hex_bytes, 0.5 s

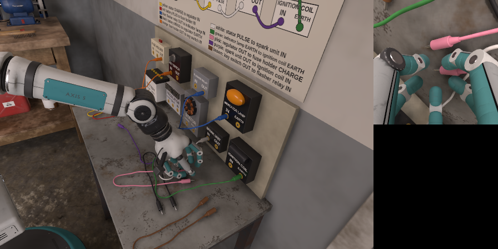R 32 526 499, 51 86 3, -33 16 93, 35, tips 0 -26 147, 24 -8 147, 15 20 146, -15 21 146, -25 -8 146. Base. Camera 553, 3 59 80, 100 -5 0

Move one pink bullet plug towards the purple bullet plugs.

82F809849800800800C3780080080081A7FE801811810802800800800800800800800800800
